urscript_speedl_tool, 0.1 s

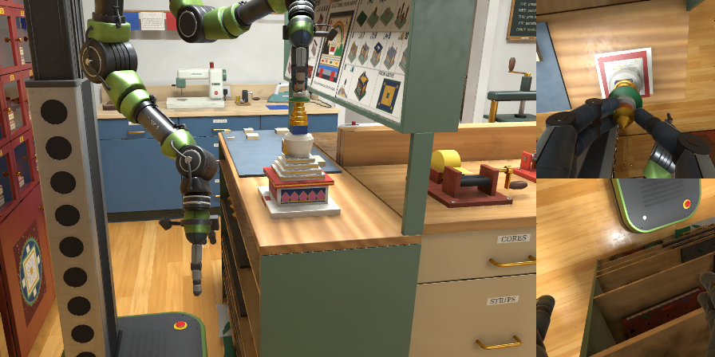R -145 508 961, 4 98 21, 2 -21 98, 126, tips 0 -88 137, 12 87 138, -12 87 138. L 76 114 1122, 0 100 0, -3 0 -100, 16, tips 0 17 145, 12 -16 146, -12 -16 146. Base. Camera 1277, 0 30 95, 100 -1 0

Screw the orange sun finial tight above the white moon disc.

speedl(in_tool([0.000, 0.000, 0.000, 0.00, 0.00, 0.00]), a=5) # right
rq_move(0) # right
set_thumb([0.000, 0.000, 0.000]) # right
set_index([0.000, 0.000, 0.000]) # right
set_middle([0.000, 0.000, 0.000]) # right
speedl(in_tool([-0.006, 0.002, -0.003, 0.02, 0.01, 1.59]), a=5) # left
rq_move(255) # left
set_thumb([0.000, -0.010, -0.005]) # left
set_index([0.000, 0.010, 0.000]) # left
set_middle([0.000, 0.012, -0.004]) # left
set_base([0.000, 0.000, 0.00])
